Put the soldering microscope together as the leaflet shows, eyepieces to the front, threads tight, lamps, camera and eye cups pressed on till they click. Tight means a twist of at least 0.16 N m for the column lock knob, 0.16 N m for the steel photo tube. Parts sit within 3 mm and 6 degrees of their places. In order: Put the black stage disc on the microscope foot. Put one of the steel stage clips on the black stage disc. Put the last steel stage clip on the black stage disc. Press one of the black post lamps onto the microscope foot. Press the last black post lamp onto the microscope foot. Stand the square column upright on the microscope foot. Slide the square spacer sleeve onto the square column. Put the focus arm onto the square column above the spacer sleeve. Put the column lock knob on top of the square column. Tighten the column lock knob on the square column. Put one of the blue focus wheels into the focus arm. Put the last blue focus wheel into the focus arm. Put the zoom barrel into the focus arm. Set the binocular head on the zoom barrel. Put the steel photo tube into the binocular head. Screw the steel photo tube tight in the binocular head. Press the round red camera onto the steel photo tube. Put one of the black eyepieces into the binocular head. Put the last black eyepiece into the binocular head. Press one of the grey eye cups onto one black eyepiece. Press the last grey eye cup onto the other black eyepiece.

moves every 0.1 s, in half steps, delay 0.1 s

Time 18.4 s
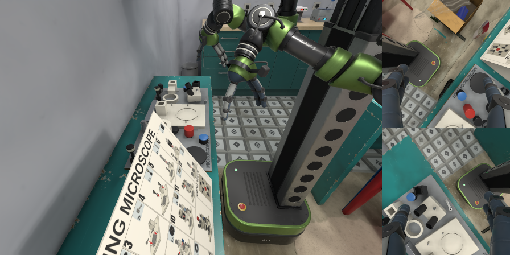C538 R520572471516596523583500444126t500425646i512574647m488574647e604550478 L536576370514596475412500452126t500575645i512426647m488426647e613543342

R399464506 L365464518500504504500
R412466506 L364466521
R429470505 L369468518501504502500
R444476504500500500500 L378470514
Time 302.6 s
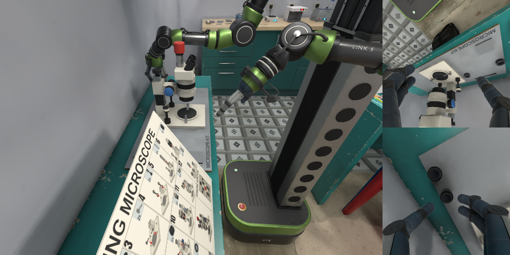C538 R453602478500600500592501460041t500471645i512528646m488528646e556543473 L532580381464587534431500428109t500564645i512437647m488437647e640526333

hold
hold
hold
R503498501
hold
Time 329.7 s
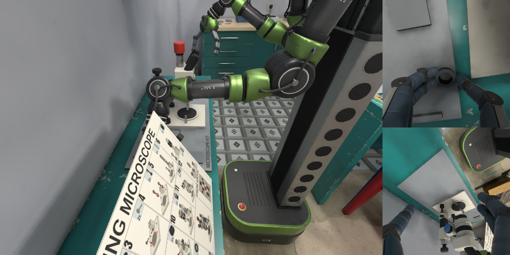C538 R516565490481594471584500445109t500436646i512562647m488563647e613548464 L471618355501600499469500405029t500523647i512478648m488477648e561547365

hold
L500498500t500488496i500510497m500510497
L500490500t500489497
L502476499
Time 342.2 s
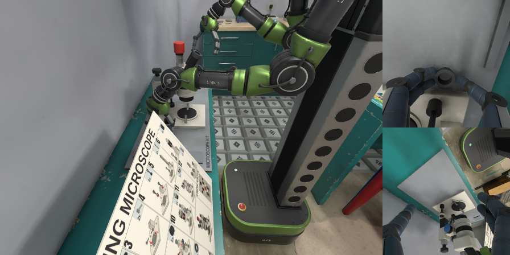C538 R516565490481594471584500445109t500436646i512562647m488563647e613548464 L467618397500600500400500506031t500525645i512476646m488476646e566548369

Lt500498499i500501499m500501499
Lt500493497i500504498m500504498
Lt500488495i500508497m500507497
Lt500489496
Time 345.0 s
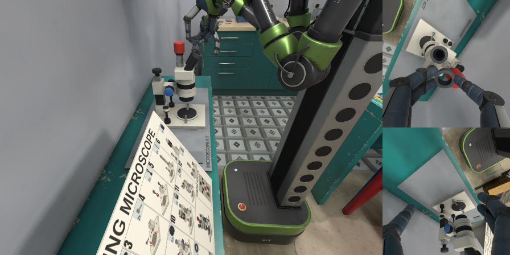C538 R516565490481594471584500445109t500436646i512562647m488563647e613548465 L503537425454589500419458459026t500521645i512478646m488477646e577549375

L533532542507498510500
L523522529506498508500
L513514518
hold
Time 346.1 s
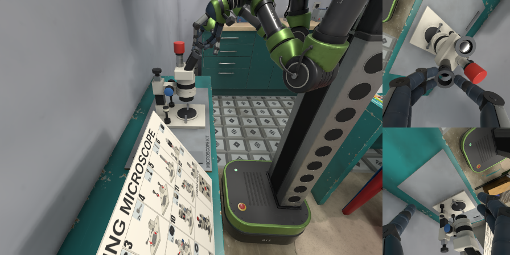C538 R516565490481594471584500445109t500436646i512562647m488563647e613548465 L508543432449586504422455456026t500521645i512478646m488477646e581550372

L496512497504502498500
L495514498504502500500
L495514498
L495514498
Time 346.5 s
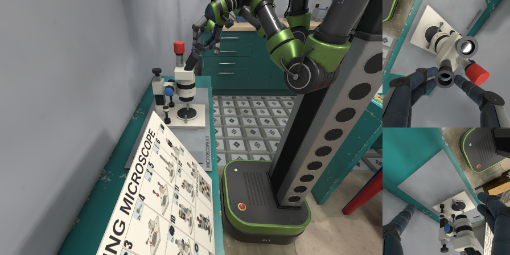C538 R516565490481594471584500445109t500436646i512562647m488563647e613548465 L507545432449586506421456456026t500521645i512478646m488477646e581550371

L496512500
L496512500
L496510500
L496508500
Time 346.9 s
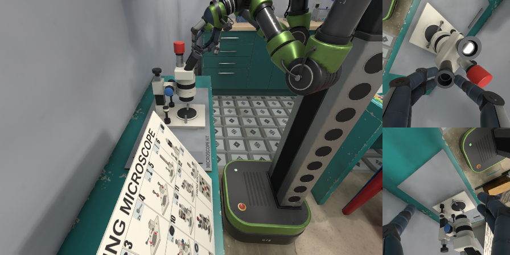C538 R516565490481594471584500445109t500436646i512562647m488563647e613548465 L506547433449586507421457456026t500521645i512478646m488477646e582550370

hold
hold
hold
Lt500495499i500505499m500505499
Lt500499500i500501500m500501500
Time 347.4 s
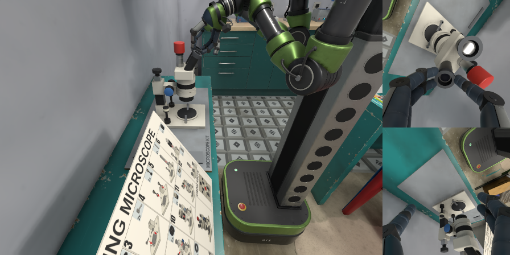C538 R516565490481594471584500445109t500436646i512562647m488563647e613548465 L506547433449586507421457456027t500522645i512478646m488477646e582550370

Lt500501500i500498500m500498500
L501500497t500502500i500497500m500497500
L505494497t500503500i500496500m500496500
L511484495t500509500i500492500m500492500
L521470483506500499500t500517500i500484500m500484500
L525462464511498499500t500520500i500481500m500481500
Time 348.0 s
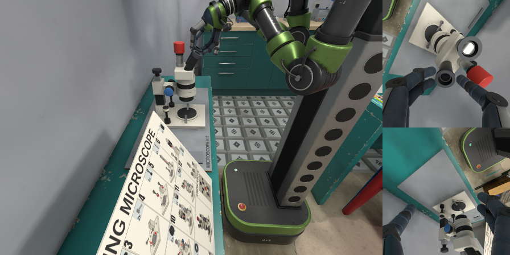C538 R516565490481594471584500445109t500436646i512562647m488563647e613548465 L506546432449586507421457456041t500529645i512472646m488471646e582550370

L522476430517492499500i500485500m500486500
L515500397519486498500t500508500
L517532381520484495500
L522558379521484492500
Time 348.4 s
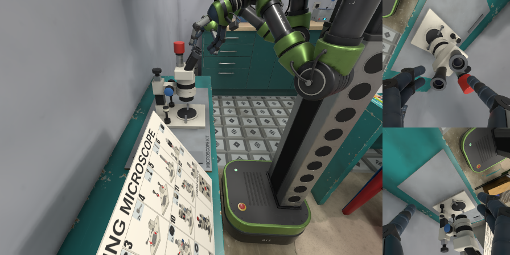C538 R516565490481594471584500445109t500436646i512562647m488563647e613548465 L509544422450585512423462449074t500546645i512455646m488455646e585550363

L531578388521486488500
L540590397522488485500
L549596403525488483500
L558598408525490483500
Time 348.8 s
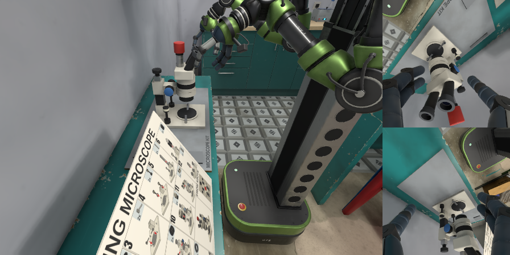C538 R516565489481594471584500445109t500436646i512562647m488563647e613548465 L514556404454587519425473440075t500547645i512454646m488455646e599547344

L562592413525490483500
L565584418524490484500
L562572426523488487500
L558560437519488489500
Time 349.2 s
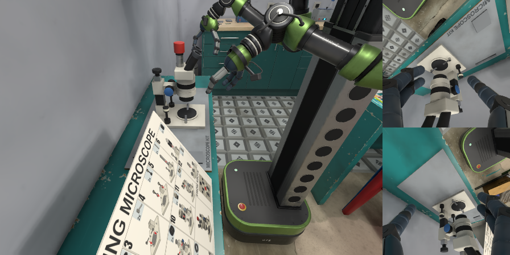C538 R516565489481594471584500445109t500436646i512562647m488563647e613548465 L523571391461588528427489433075t500547645i512454646m488455646e620538331

L551546449515490490500
L543536460512492492500
L533526471
L522518481505496497500
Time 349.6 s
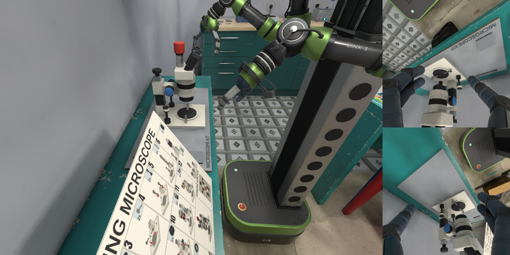C538 R516565489481594471584500445109t500436646i512562647m488563647e613548465 L531578383464587534430498429075t500547645i512454646m488455646e636529331

L512510488
L505506493502498499500
hold
hold
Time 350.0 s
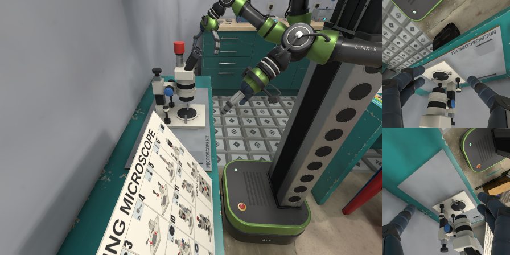C538 R516565489481594471584500445109t500436646i512562647m488563647e613548465 L533580381464586535431500428075t500547645i512454646m488455646e641526333

hold
hold
hold
L498500501
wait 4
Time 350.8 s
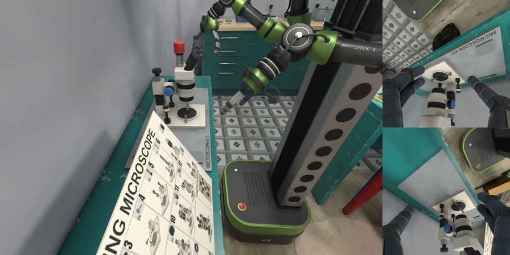C538 R516565489481594471584500445109t500436646i512562647m488563647e613548465 L533580380464587535431500428075t500547645i512454646m488455646e641526333

hold
hold
hold
hold
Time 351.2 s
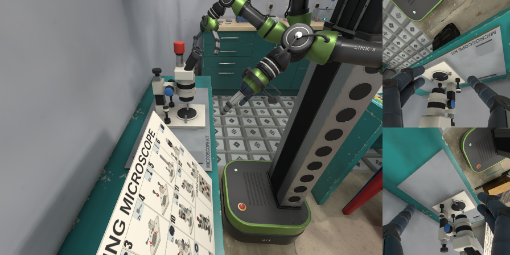C538 R516565489481594471584500445109t500436646i512562647m488563647e613548465 L533580380464587535431500428075t500547645i512454646m488455646e641526333

hold
hold
hold
hold
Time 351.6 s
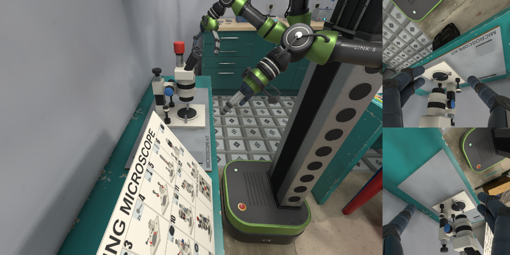C538 R516565489481594471584500445109t500436646i512562647m488563647e613548465 L533580380464587535431500428075t500547645i512454646m488455646e641526333

done
